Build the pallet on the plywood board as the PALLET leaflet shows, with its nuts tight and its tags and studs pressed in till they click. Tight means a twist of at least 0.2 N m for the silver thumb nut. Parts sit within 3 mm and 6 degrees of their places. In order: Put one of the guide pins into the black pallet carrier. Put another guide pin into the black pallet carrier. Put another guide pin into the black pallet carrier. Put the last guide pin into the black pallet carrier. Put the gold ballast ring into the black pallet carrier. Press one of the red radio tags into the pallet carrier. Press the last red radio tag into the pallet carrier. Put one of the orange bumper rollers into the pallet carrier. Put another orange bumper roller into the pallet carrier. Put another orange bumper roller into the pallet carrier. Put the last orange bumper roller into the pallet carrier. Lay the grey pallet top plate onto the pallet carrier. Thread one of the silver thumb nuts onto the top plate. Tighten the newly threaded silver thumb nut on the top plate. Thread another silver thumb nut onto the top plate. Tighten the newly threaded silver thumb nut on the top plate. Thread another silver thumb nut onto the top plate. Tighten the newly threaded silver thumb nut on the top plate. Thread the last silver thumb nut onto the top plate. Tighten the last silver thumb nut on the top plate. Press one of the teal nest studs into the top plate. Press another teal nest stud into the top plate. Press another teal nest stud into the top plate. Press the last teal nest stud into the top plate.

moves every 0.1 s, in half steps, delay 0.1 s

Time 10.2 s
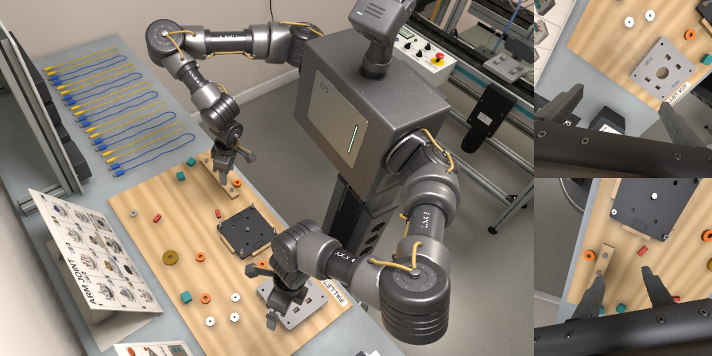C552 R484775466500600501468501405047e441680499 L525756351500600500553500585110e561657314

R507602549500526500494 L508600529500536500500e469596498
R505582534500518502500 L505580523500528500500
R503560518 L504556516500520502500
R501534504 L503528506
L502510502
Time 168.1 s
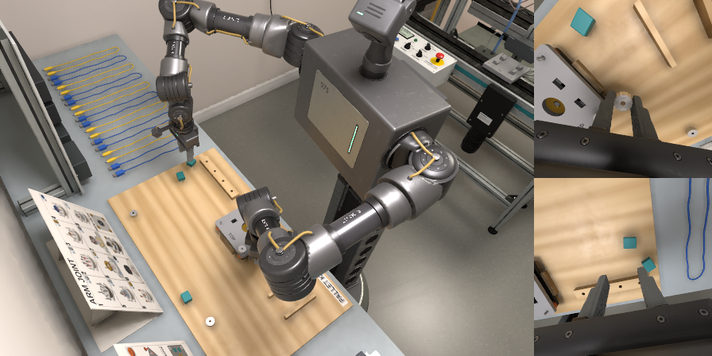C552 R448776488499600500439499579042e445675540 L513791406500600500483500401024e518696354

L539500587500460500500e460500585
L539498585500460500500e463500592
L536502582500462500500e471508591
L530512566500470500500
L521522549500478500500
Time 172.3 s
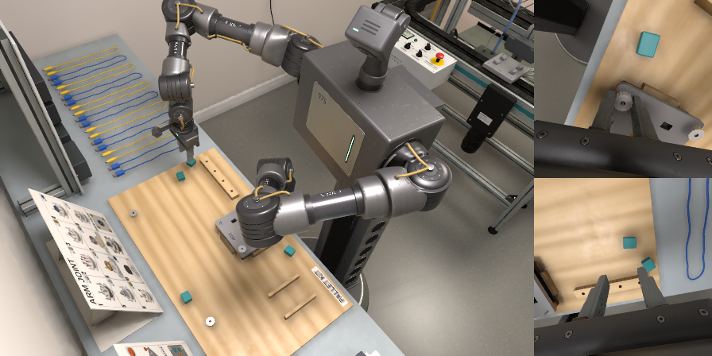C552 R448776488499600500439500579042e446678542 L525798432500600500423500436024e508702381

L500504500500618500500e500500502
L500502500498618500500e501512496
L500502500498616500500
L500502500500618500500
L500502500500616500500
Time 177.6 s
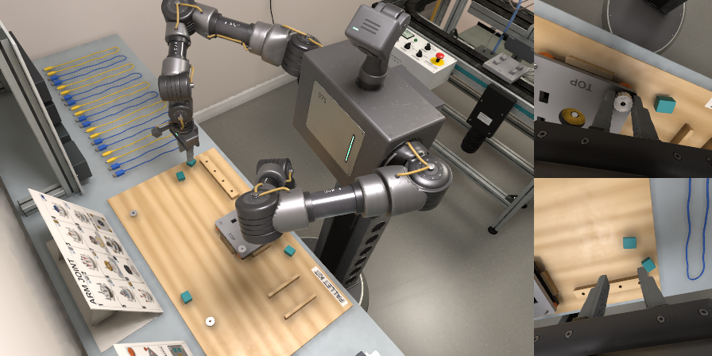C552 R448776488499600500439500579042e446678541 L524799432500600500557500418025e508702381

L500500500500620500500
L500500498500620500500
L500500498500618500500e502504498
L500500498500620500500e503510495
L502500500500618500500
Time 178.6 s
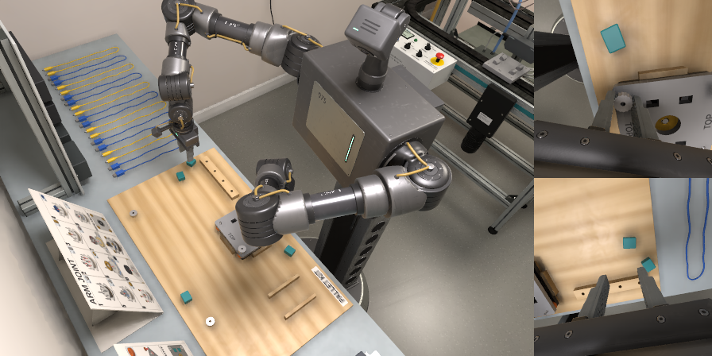C552 R448776488499600500439500579042e446678542 L525799432500600500400500491025e508702381

L500500500500620500500e502504498
L500500500500620500500e505516493
L500500500500618500500
L500500498500618500500
L500500498500618500500
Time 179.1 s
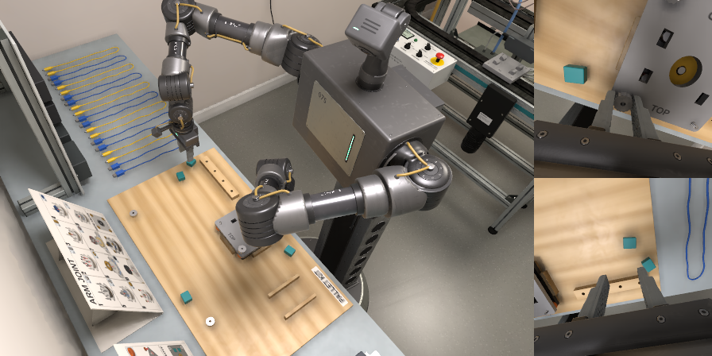C552 R448776488499600500439500579042e446678541 L525799432500600500435500576025e508703381

L500500498500612500500
L500498500500572500500
L500498500500530500500
hold
hold
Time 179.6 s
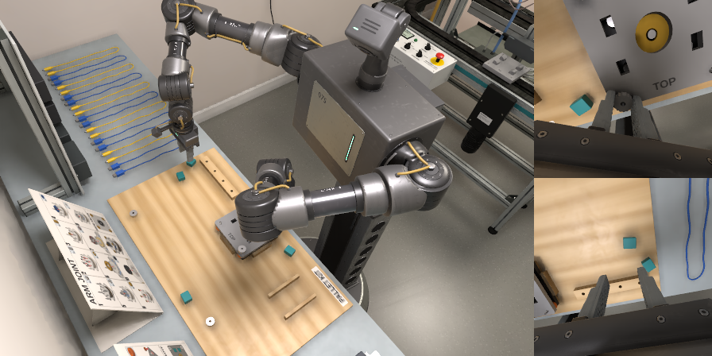C552 R448776488499600500439500579042e446678541 L525799432500600500492500600025e507700382

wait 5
L500496500500494500514
L500496500500480500511
L500498500500444500500
L500500500500408502500
L500500500500390502500
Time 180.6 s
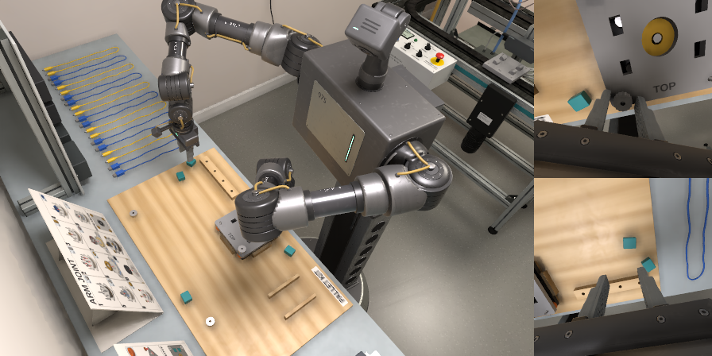C552 R448776488499600500439500579042e446678541 L524799432500600500466500594036e508701381

L502500500500386500500
L502500500500384500500
L502500500500384500500
L500500500500384500500
L500500498500384500500
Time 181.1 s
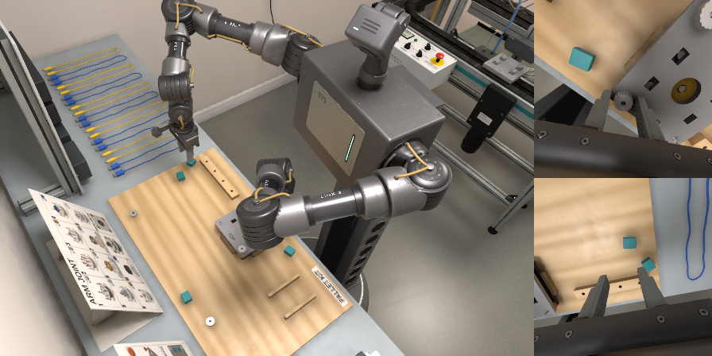C552 R448776488499600500439500579042e446678541 L525799433500600500405500531036e509705380

L500500500500382500500e500502498
L500500500500382502500e495486509
L500498500500384502500
L502498502500384500500e500500500
L502500500500384500500
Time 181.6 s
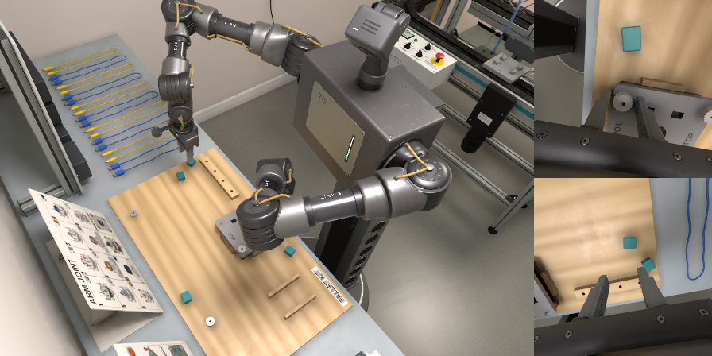C552 R448776488499600500439500579042e446678541 L524798432500600500424500435036e509705380

L500500500500384500500e498496502
L500500498500384500500e497488505
L500500500500386500500
L500500500500386500500
L500500500500384500500
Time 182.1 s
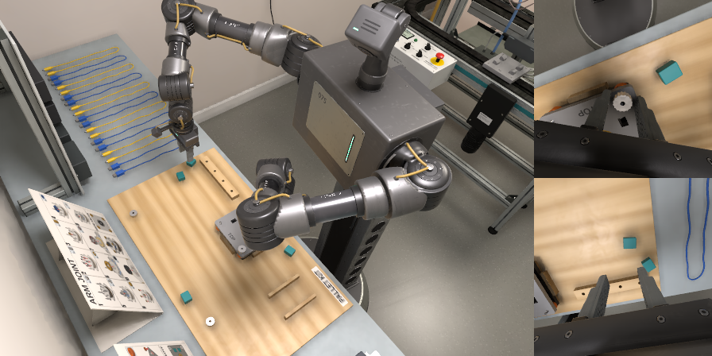C552 R448776488499600500439500579042e446678541 L525798432500600500525500403036e509706379

L500500500500382500500e497490505
L500500500500384500500e495484509
L500498500500384500500
L502500500500384500500
L502500500500384500500e502506500
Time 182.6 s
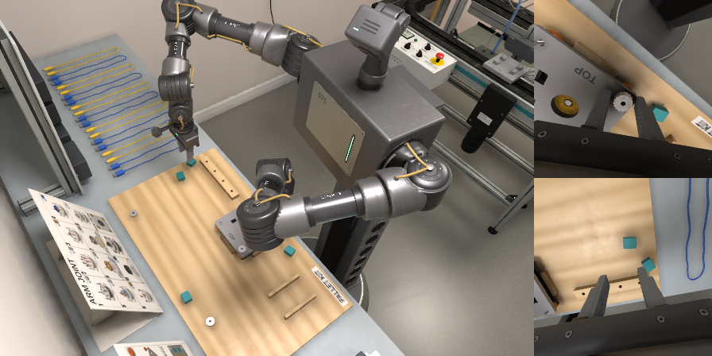C552 R448776488499600500439500579042e446678541 L524798433500600500596500472036e509706379

L500500498500390500464e495484509
L500500500500422500500
hold
L500500500500532500500
L500498498500584500500e495480509
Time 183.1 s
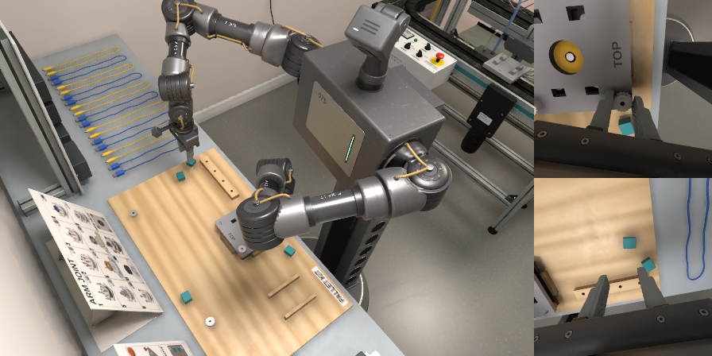C552 R448776488499600500439500579042e446678542 L525799433500600500594500535025e509705380

L500500498500612500500
L500500500500618500500
L500500502500620500500
L500498500500620500500e504510497
L500500500500618500500
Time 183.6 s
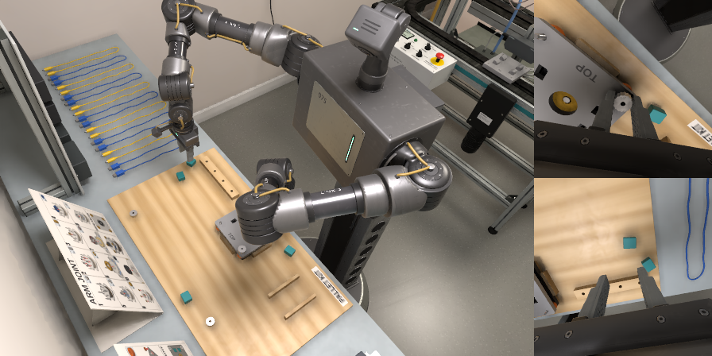C552 R448776488499600500439500579042e446678541 L525799432500600500580500440024e508702381

L500500500500618500500
L500500500500620500500
L500500500500618500500e500502500
L500500500500620500500
L500498500500620500500
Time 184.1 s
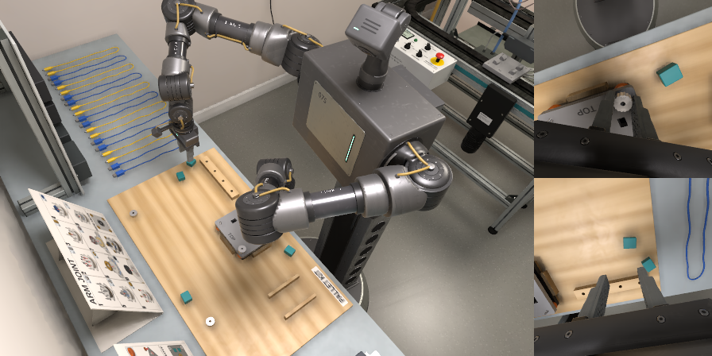C552 R448776488499600500439500579042e446678542 L525799432500600500489500401024e508702381

L500500500500620500500
L500500500500620500500e501504496
L500500500500618500500e505516491
L500500500500618500500
L500500500500618500500
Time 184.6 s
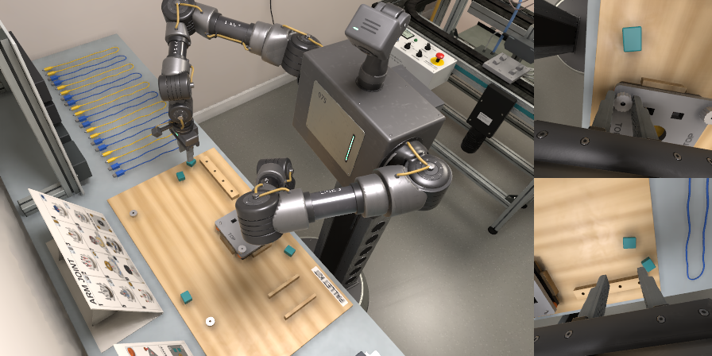C552 R448776488499600500439500579042e446678541 L525799432500600500408500460024e508702381

L500498500500620500500
L500500500500620500500e503510495
L500500500500618500500
L500500500500620500500
L500500500498620500500
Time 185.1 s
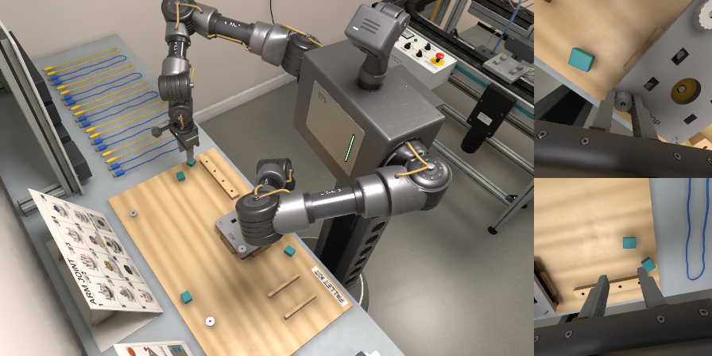C552 R448776488499600500439500579042e446678541 L525799432500600500419500559024e508702381

L500500500498620500500e497492507
L500498500500610500500e503510495
L502498500500572498500
L502498500500530498500
hold
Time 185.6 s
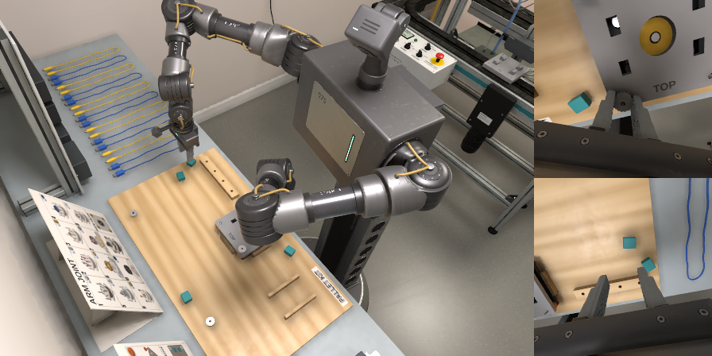C552 R448776488499600500439500579042e446678542 L524799433500600500491500600024e508702381

hold
hold
hold
L500498500500492500515
L500498500500480500511
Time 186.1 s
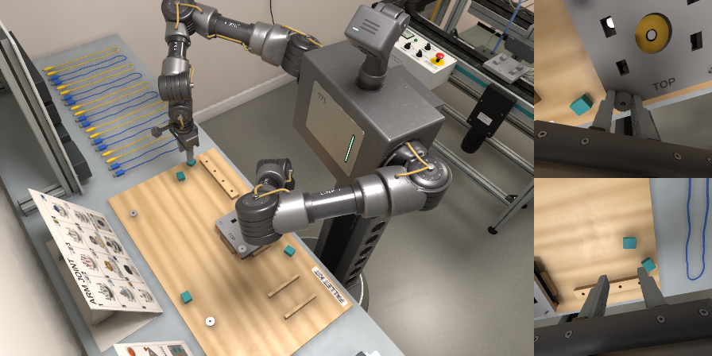C552 R448776488499600500439500579042e446678542 L525799432500600500490500600024e508702381

L500498500500444500500
L502500500500408500500
L500502500500388500500
L500500500500384500500
L500500500500384500500
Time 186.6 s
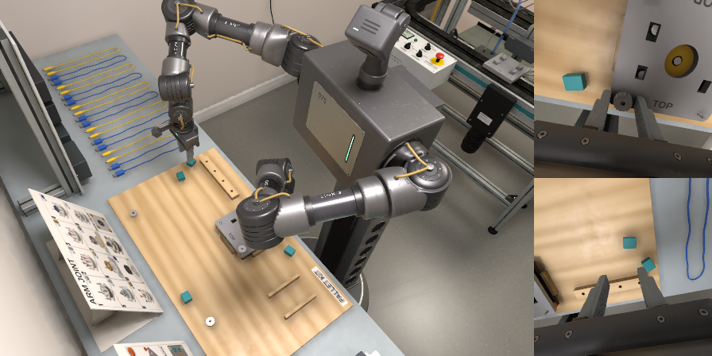C552 R448776488499600500439500579042e446678542 L524799433500600500425500566035e509705380

L502500500500384500500e500500500
L502500500500384500500e497488505
L500500500500384502500
L500500500500384500500
L500500500500384500500
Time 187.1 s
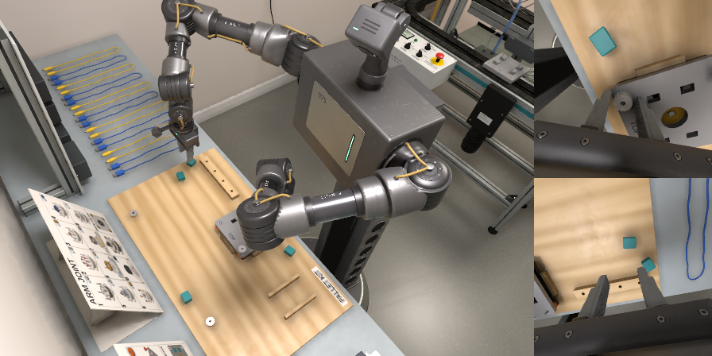C552 R448776488499600500439500579042e446678541 L525799433500600500404500471035e509706379

L500500500500384500500e497490505
L500500498500384500500
L500498500500384500500e500498502
L502498500500384500500
L502500500500384500500e500502502
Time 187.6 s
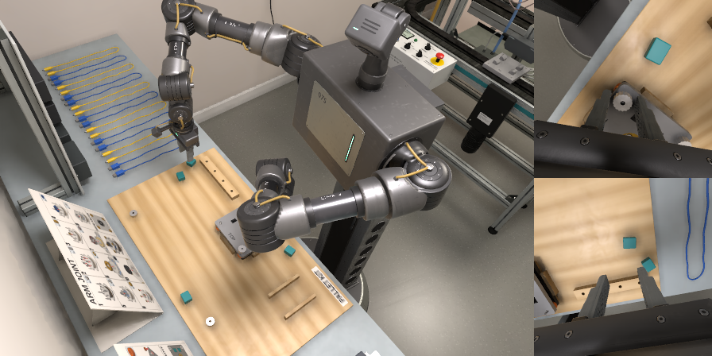C552 R448776488499600500439500579042e446678541 L525798433500600500475500403035e509706379

L500500498500384500500e497488508
L500500500500386500500
L500500502500384500500
L500500500500382500500e504512497
L500500498500384500500e497490505
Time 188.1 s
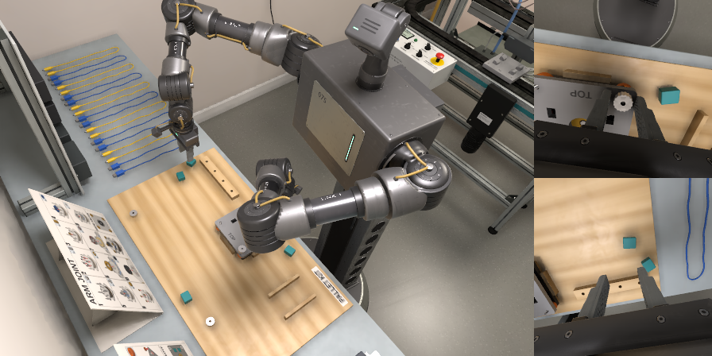C552 R448776488499600500439500579042e446678541 L525799433500600500562500422035e509706379

L500500498500384500500e495484509
L502500500500382500500
L500498500500382500500
L500500500500390500465
L500500500500424500500
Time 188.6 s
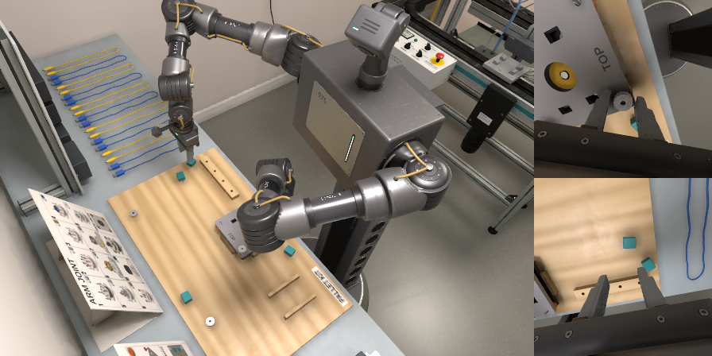C552 R448776488499600500439500579042e446678542 L524799432500600500598500522035e509707379

hold
L500500500500532500500e497488505
L500500500500584500500
L500500500500612500500
L500500500500620500500
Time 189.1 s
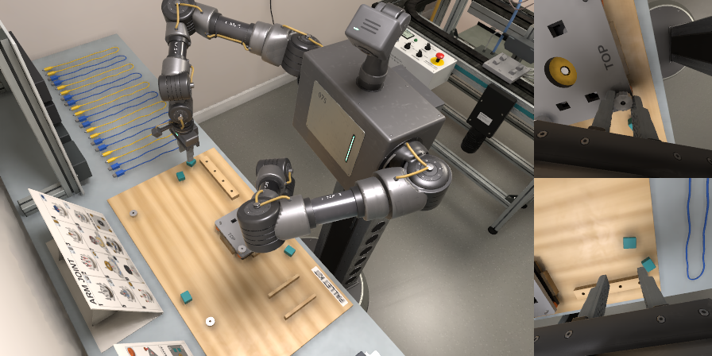C552 R448776488499600500439500579042e446678541 L524799432500600500599500489025e509705379

L500500500500620500500
L502500500500620500500e496482513
L502500500498618500500
L502500500498618500500
L502500500500620500500e502506500
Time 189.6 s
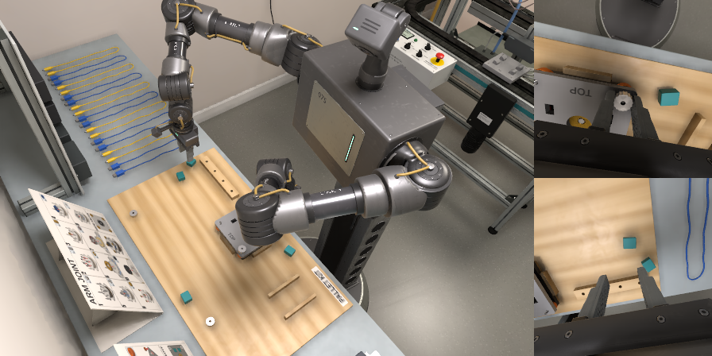C552 R448776488499600500439500579042e446678541 L524799432499600500540500409025e508701382

L502500500500620498500
L502500500500618498500
L502500500500620500500
L502500500500620500500e502506500
L502500500498618500500e503516495
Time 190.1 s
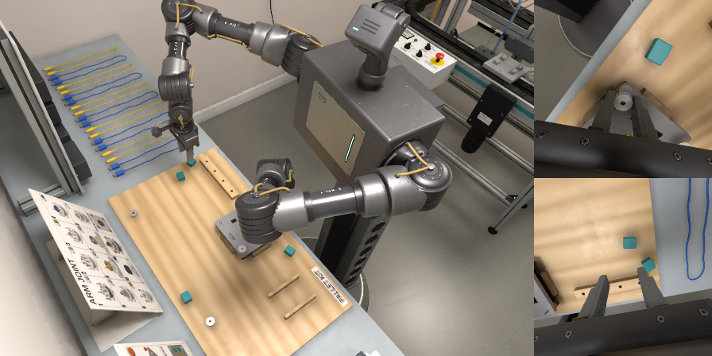C552 R448776488499600500439500579042e446678542 L524799433500600500441500419025e508701381

L502500500498620500500
L500500498500620500500
L500500498500618500500e500498500
L500500498500620500500e503510495
L500500498500620500500
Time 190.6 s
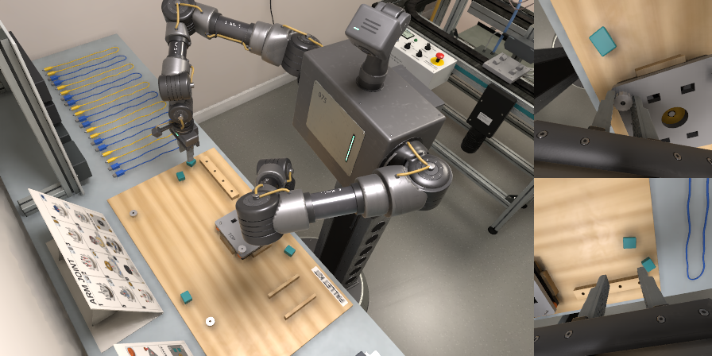C552 R448776489499600500439500579042e446678542 L525799432500600500401500511025e508703381

L500500500500618500500
L500500500500618500500
L500500500498618500500e500504498
L500500500498620500500
L500500500500612500500
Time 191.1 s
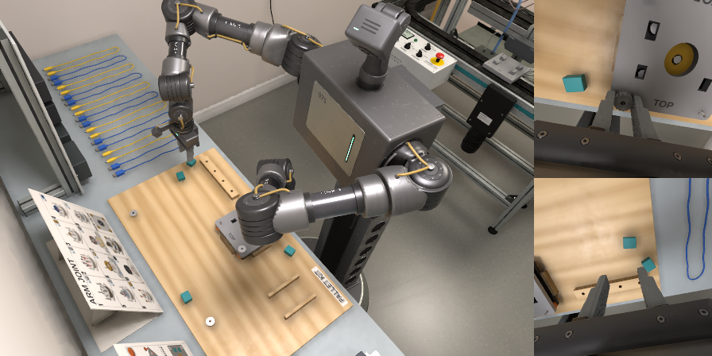C552 R448776488499600500439500579042e446678541 L525799432500600500460500591025e508702381

L500500500500574500500
hold
hold
hold
L500500500500494500514
L500500500500480500511
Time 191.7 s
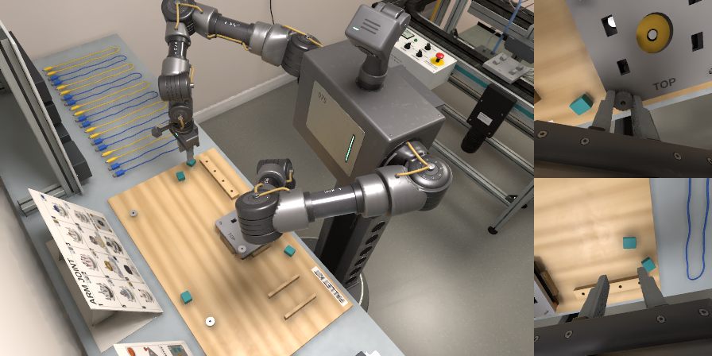C552 R448776488499600500439500579042e446678541 L525799432500600500491500600025e508701381

L500500500500444500500
L500500500500408500500
L500500500500390500500
L500500500500386500500
L500498500500384500500
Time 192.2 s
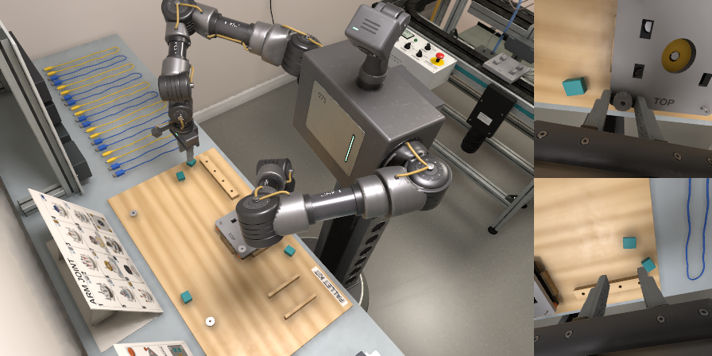C552 R448776488499600500439500579042e446678541 L525799432500600500432500573036e508705380

L500498500500384500500
L500500500500384500500e500500500
L502502500500386500500e497490507
L500500500500384502500
L502498500500384500500
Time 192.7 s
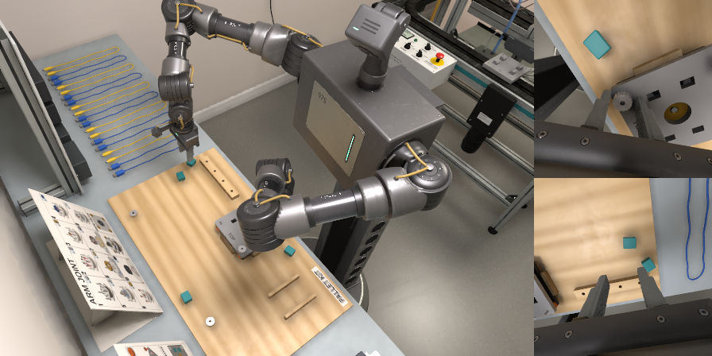C552 R448776488499600500439500579042e446678541 L524799432500600500400500490036e509705380

L500500500500384500500
L500500500500386500500e497490505
L500500498500386502500e495484509
L500498500500386500500
L502500500500382500500
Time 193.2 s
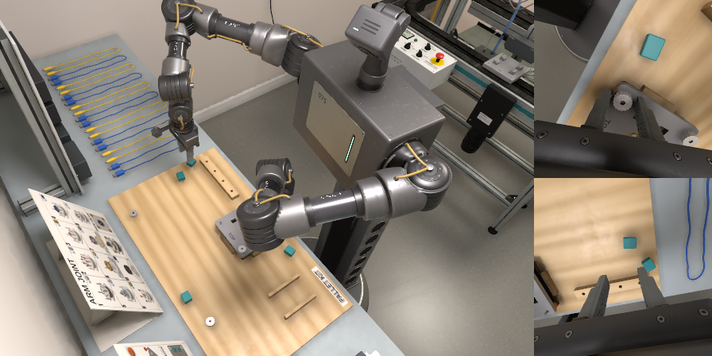C552 R448776488499600500439499579042e446678541 L524799432500600500455500411036e509705380

L500500500500384500500e502506498
L500500498500386500500e497488507
L500500500500384500500
L502500502500382500500e500502500
L502500500500384500500
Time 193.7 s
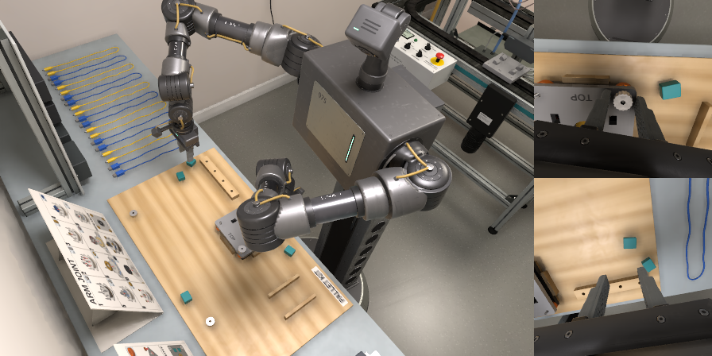C552 R448776488499600500439500579042e446678541 L525799432500600500562500421036e509706379

L500500500500386500500e498496502
L500500500500390500464e497490507
L500500500500422500500
L500500500500466500500
L500500500500532500500
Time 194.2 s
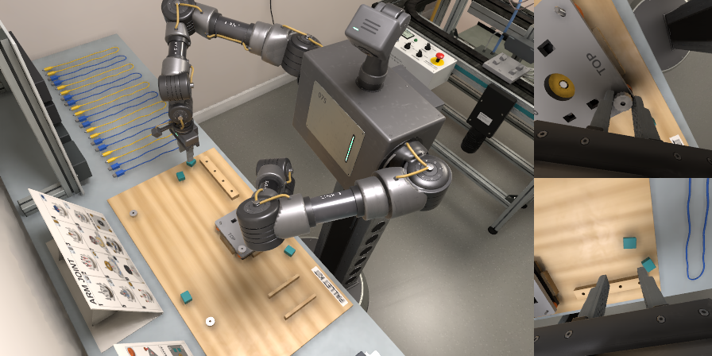C552 R448776488499600500439500579042e446678541 L525799432500600500600500494025e509705380

L500500500500586500500e495484509
L500500500500614500500
L500500500500618500500
L500500500500620500500
L500500500500618500500e500500502
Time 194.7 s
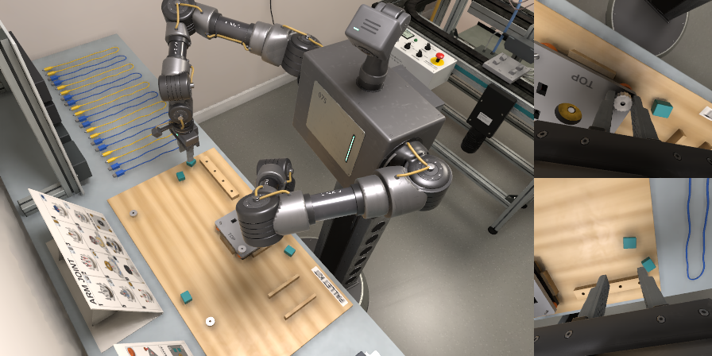C552 R448776488499600500439500579042e446678541 L525799432500600500566500425024e508702381

L500500500500620500500e502506500
L500500500500618500500
L500500500500620500500
L500500500500620500500e500500502
L500500500500618500500e504512497
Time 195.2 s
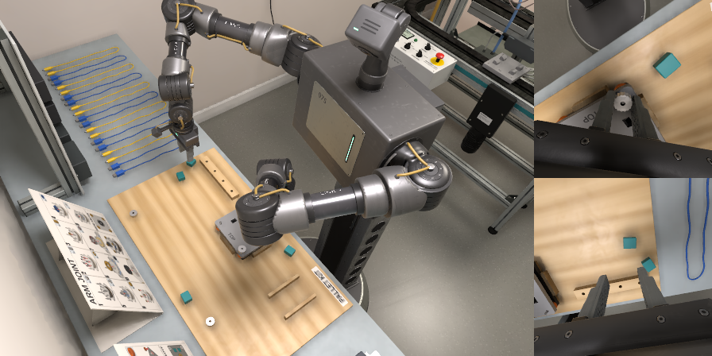C552 R448776488499600500439500579042e446678541 L525799432500600500467500406024e508702381

L500500500500618500500
L500500500500620500500
L500500500500620500500e500498502
L500500500500620500500e504510497
L500500500500618500500
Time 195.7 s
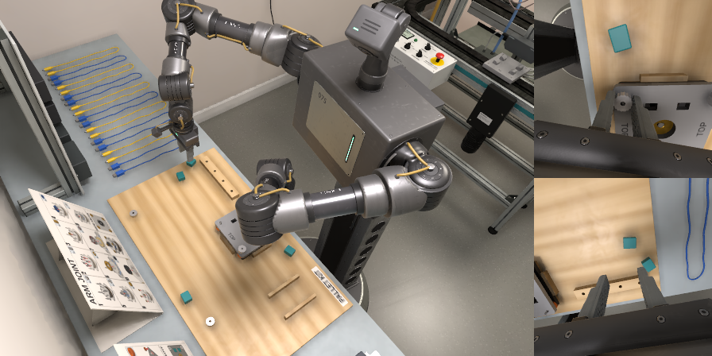C552 R448776488499600500439500579042e446678541 L525799432500600500402500481024e508703381

L500500500500618500500
L500500500500620500500
L500500500500618500500e502506498
L500500500500618500500
L502500500500618500500
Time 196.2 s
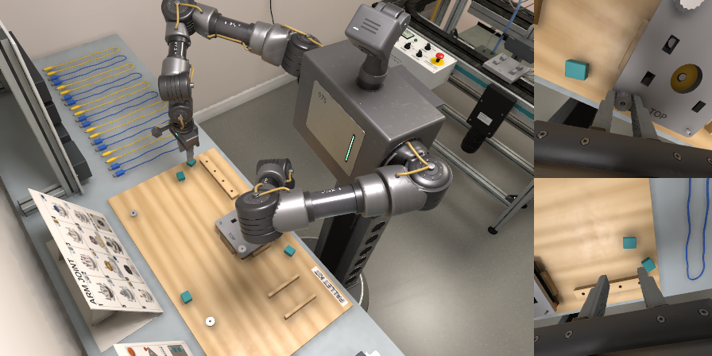C552 R448776488499600500439500579042e446678541 L524799432500600500434500575024e508702381

L502500500500612500500
L502500500500572500500
L502500500500530500500
hold
hold
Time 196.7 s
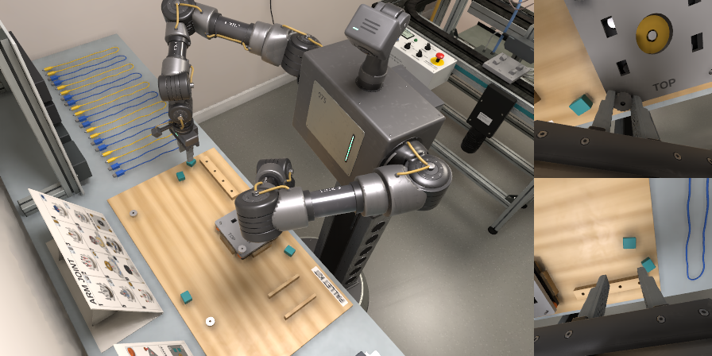C552 R448776488499600500439500579042e446678541 L524799432500600500492500600024e507700382

L502500500500492500514
L502500500500480500512
L500500500500444500500
L500500500500408500500
L500500500500388500500
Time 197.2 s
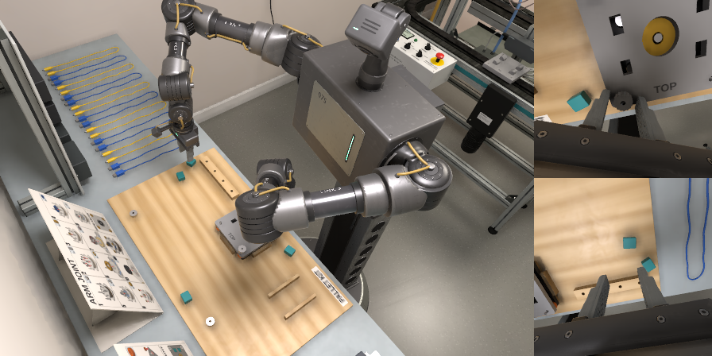C552 R448776488499600500439500579042e446678541 L525799432500600500475500597037e508701382

L500500498500386500500
L500500500500384500500
L500500500500384500500
L500500500500384500500
L500500500500386500500e500500502
